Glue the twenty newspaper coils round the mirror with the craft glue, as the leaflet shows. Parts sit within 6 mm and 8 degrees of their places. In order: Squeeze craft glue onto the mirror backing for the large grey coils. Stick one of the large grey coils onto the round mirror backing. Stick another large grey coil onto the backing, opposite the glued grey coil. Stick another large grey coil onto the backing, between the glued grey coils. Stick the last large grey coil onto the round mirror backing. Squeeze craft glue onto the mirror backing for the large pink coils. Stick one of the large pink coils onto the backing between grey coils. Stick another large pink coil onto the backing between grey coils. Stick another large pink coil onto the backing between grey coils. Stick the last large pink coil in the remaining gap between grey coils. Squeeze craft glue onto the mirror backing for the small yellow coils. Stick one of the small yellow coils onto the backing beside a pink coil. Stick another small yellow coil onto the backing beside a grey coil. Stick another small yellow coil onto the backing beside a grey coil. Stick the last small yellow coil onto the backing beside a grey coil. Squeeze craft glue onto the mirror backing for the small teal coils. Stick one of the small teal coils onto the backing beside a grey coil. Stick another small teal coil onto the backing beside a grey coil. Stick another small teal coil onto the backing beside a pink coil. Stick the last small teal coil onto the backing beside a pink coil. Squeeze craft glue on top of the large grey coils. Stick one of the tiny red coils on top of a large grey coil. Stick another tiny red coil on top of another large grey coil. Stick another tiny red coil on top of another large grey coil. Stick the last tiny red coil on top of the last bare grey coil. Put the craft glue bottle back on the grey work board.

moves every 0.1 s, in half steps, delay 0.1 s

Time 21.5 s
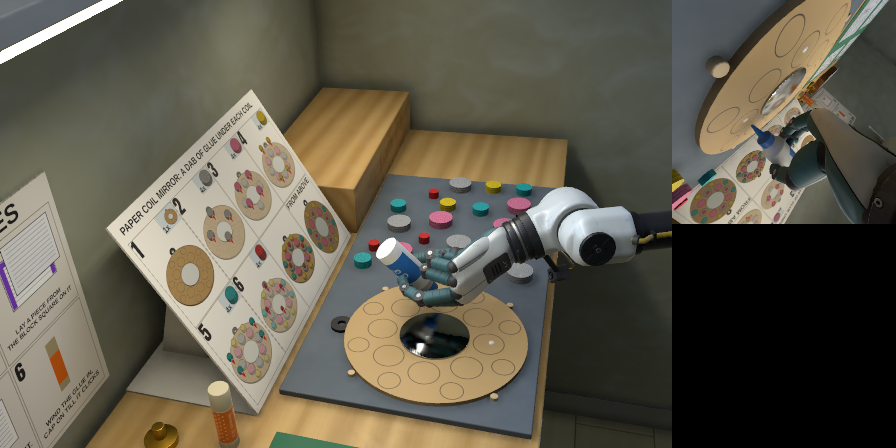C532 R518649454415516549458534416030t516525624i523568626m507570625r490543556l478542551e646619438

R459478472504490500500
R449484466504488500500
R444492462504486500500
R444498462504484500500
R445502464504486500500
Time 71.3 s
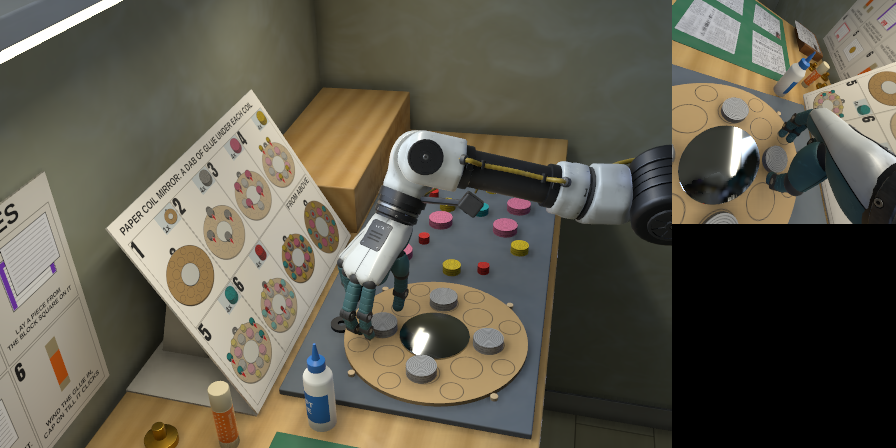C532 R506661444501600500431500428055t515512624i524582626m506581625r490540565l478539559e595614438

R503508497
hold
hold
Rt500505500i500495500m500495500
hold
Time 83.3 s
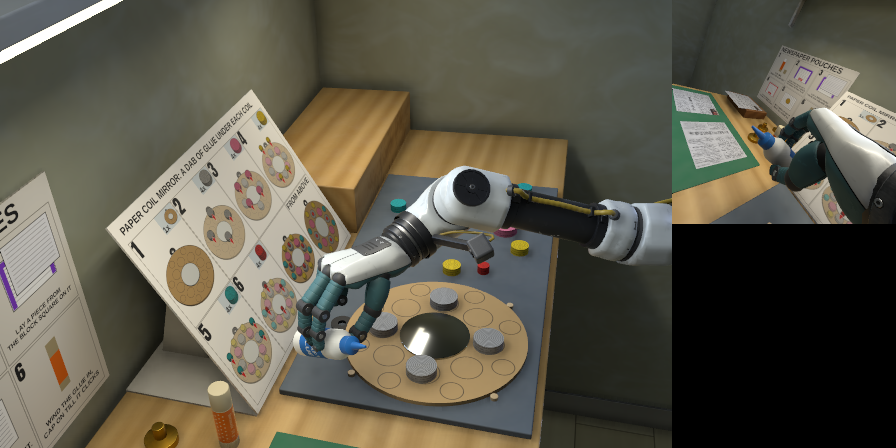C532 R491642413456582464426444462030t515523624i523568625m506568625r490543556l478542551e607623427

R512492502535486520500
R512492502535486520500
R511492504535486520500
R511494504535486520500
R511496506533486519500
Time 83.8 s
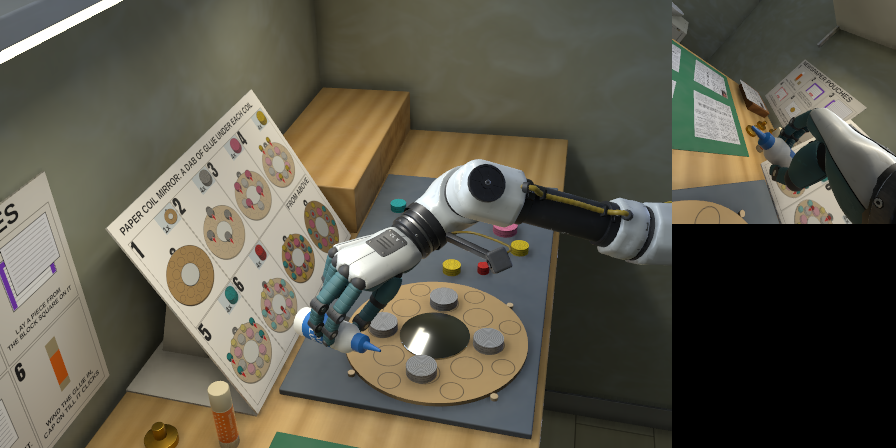C532 R493641415446582481440447440030t515523624i523568625m506568625r490543556l478542551e609623427

R511496506535486520500
R511496506535486520500
R511498506535486520500
R513500505533484519500t500520495i500490498
R512500507535484520500
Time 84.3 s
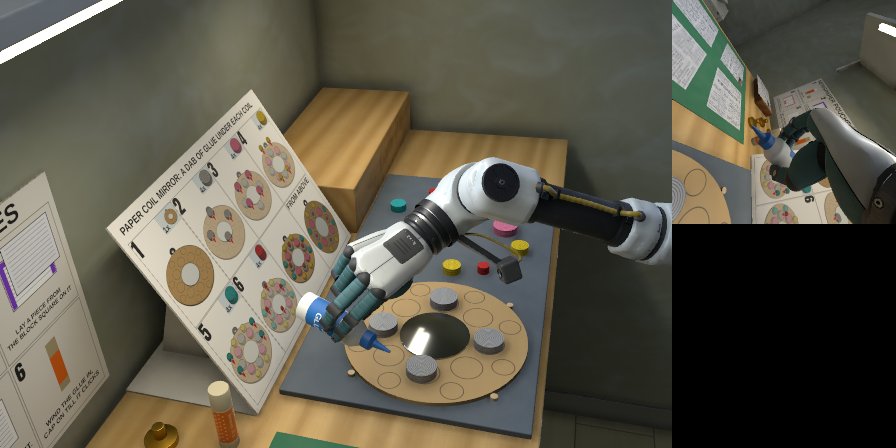C532 R495641418433575498458460419030t515523624i523568625m506568625r490543556l478542551e613624427

R512500507535484520500
R512500507535486522500
R512504507535486520500
R511504506535486520500
R509504505535484520500
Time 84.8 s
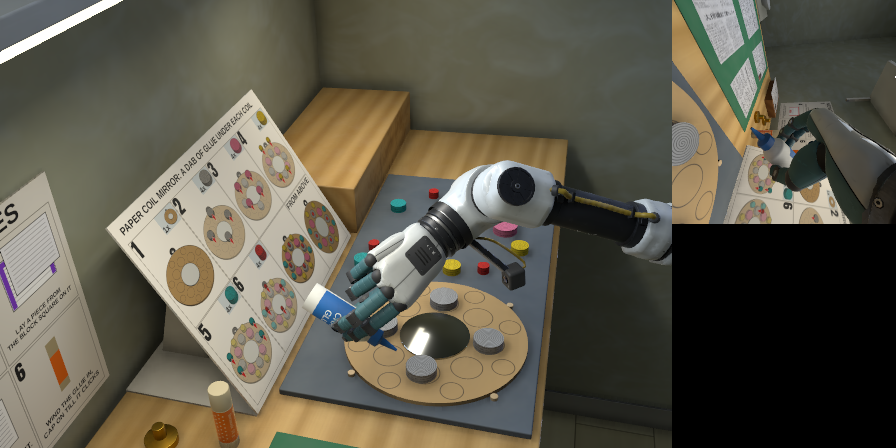C532 R497641420422562508472478406030t514523624i524567625m506568625r490543556l478542551e617625428

R509506505533484519500
R508508507533484519500
R508508507535484520500
R509510505535484520500
R509510505535484520500
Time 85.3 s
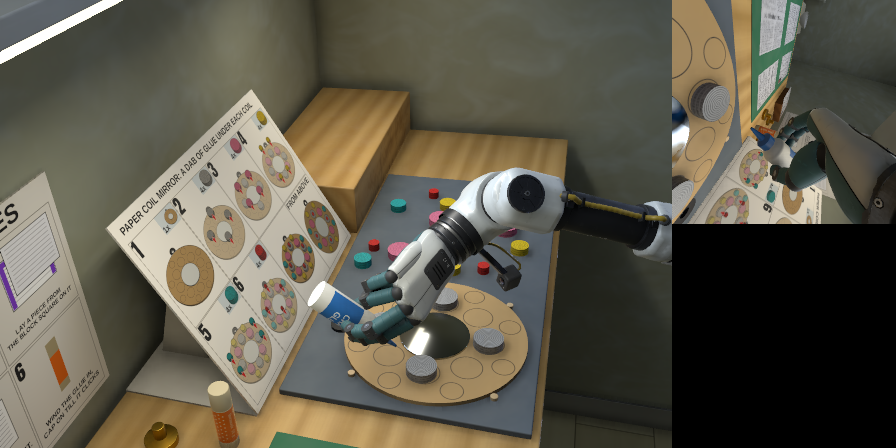C532 R498643422412545513487504401030t514523624i524567625m506568625r490543556l478542551e620625428

R507512505533486519500
R507514505533486519500
R506514502532486517500
R504514501530486516500t502520494i498491497m500491497
R502516501520490510500
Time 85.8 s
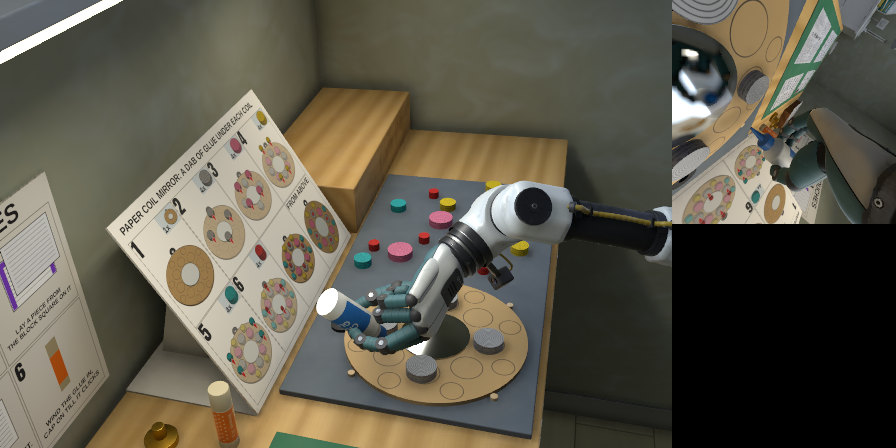C532 R500646424404527512497530405030t514523624i524567625m506568625r490543556l478542551e624625428

R502520501511496506500
R501512498
hold
R501498498
R501498498
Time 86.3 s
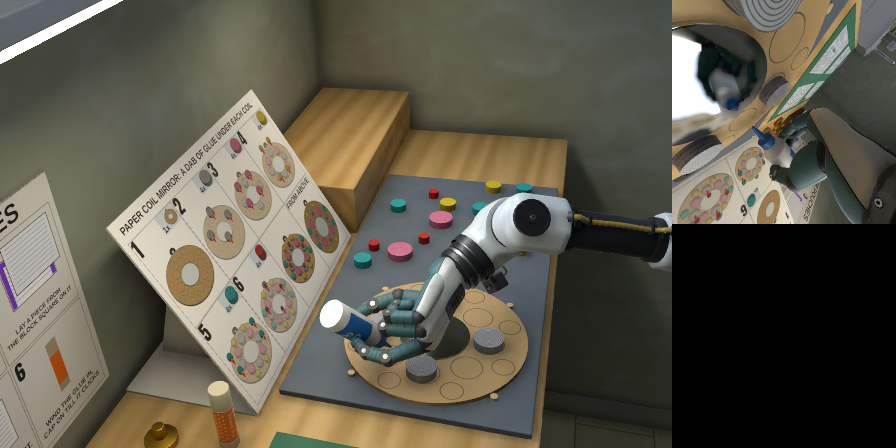C532 R500649424403521510499539408030t515524624i524568625m506568625r490543556l478542551e624625427

hold
hold
hold
R499496497
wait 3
R499506497501498503500
R498514499500498504500
R498516499500498506500
R499510497500498506500
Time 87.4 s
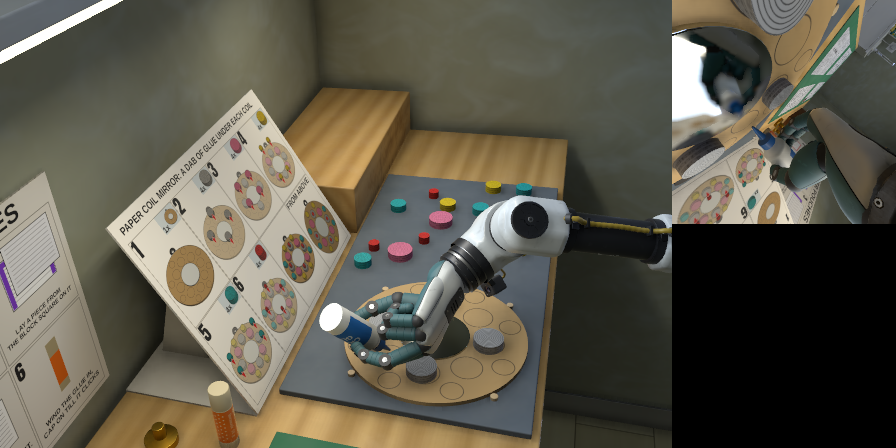C532 R500651424402519509499539408030t515524624i524568625m506568625r490543556l478542551e624625427

R500506496
Rt502520495
hold
R501494498
R501486498
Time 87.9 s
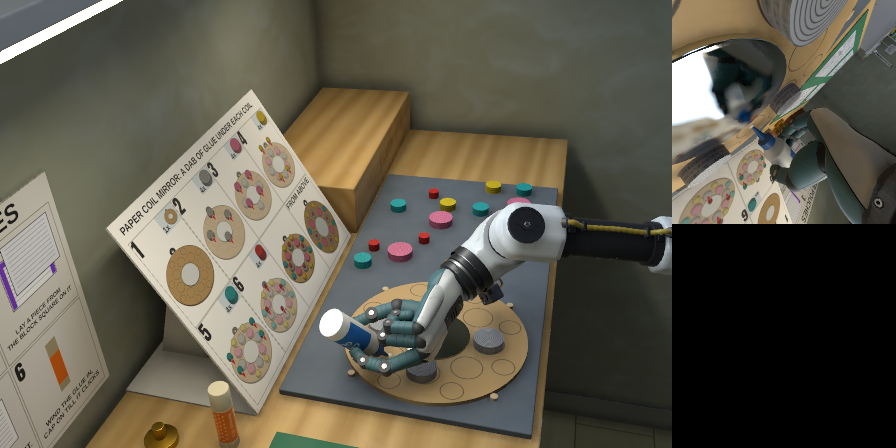C532 R499653424402517509499539408030t515523624i524567625m506568625r490543556l478542551e624625427

R502476501
R503466508500504500500
R506464517502510501500
R509472533500516500500
R512480547500520500500
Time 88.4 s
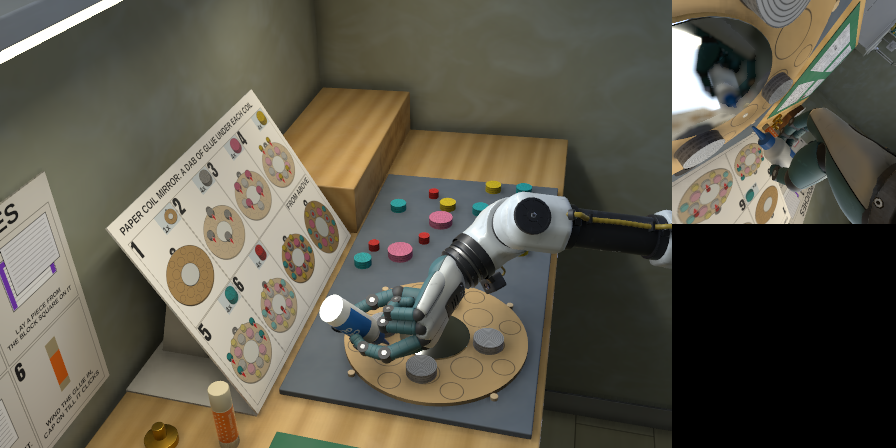C532 R500647427402517513495539408030t515523624i524568625m506568625r490543556l478542551e626625429

R513486561500524500500
R516492566502526501500
R513496567502526501500
R513502563500526500500
R513508556500524500500
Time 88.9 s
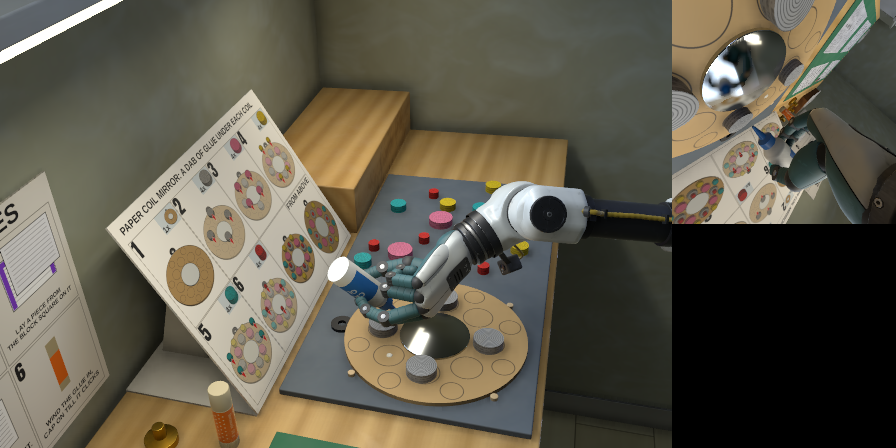C532 R503645443407517531477540411030t515523624i524568625m506568625r490543556l478542551e632623435

R512514547500522500500
R509522531502514501500
R506526517502508501500
R502524507
R499518502
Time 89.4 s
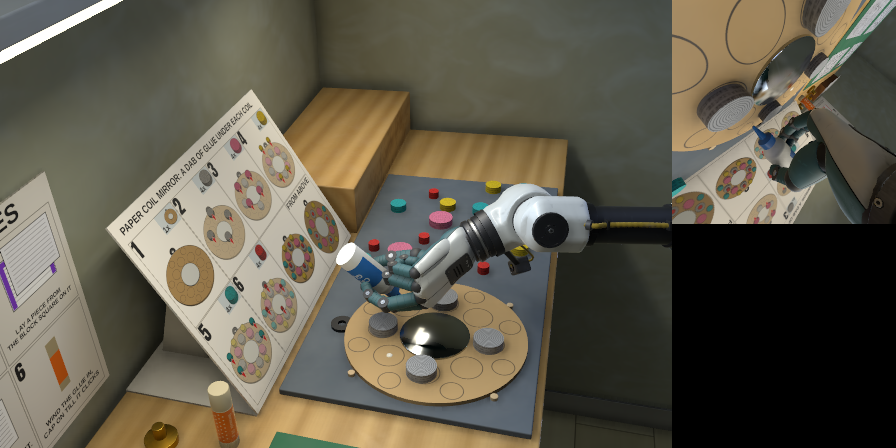C532 R506650452411517543466540415030t515523624i524568625m506568625r490543556l478542551e633622435

hold
R499502497
hold
hold
hold
R501484498
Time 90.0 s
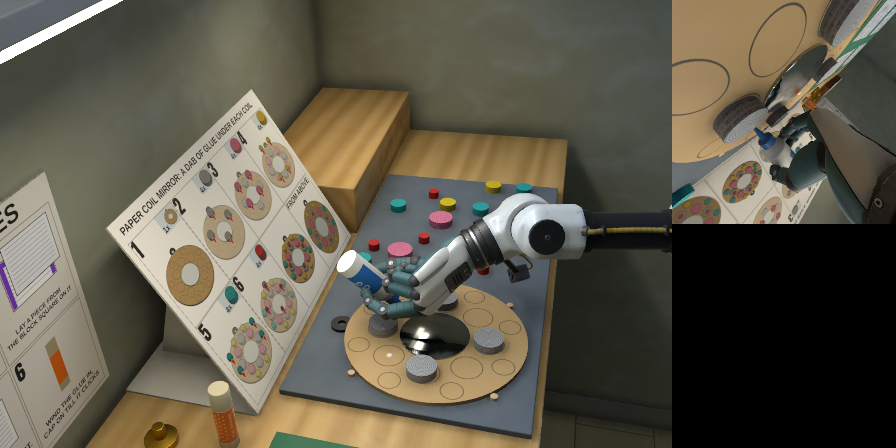C532 R506653453411517543466540415030t515523624i524568625m506568625r490543556l478542551e633623435

R503474497
R513464494499500502500
R528466489500500504500
R545472483502500507500
R560482478502500507500
